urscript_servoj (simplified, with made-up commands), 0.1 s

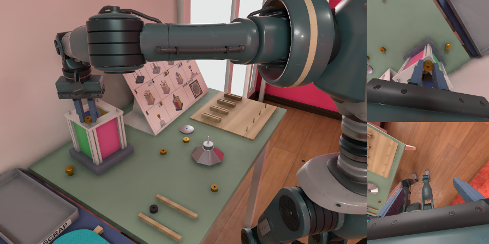R joints 92 52 -62 120 -73 115 -109, 357 -215 383, 0 0 -100, 0 -100 0, 110. L joints 66 108 -84 86 -81 74 151, 240 660 185, 0 0 -100, 10 100 0, 21. Torso joints 454. Base. Camera -458 493 614, 82 -12 -55, -15 -99 0
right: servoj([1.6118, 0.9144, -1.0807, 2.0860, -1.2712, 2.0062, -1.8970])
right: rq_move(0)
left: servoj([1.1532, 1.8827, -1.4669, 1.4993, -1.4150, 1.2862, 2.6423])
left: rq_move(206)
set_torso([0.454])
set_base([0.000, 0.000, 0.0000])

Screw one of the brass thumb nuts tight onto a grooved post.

left: servoj([1.1519, 1.8811, -1.4683, 1.4983, -1.4150, 1.2837, 2.6428])
left: rq_move(222)
set_base([0.000, 0.000, -0.0002])
